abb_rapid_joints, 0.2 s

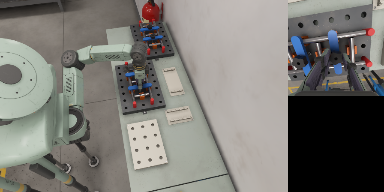R joints -91 104 67 110 69 105 165, 576 235 101, 0 0 -100, -15 -99 0, 32. Torso joints 581. Base. Camera 462 -431 1006, 11 54 -84, 98 -20 0
MoveAbsJ [-91.5,103.9,67.5,110.1,68.6,105.4,164.5], vmax, fine, tool0;
g_MoveTo 32.2;
Set_torso [580.6];
Set_base [0.0,0.0,0.0];

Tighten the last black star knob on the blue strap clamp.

MoveAbsJ [-91.5,103.8,67.5,109.9,68.3,105.5,164.2], vmax, fine, tool0;
g_MoveTo 44.4;
Set_base [0.0,0.1,0.0];
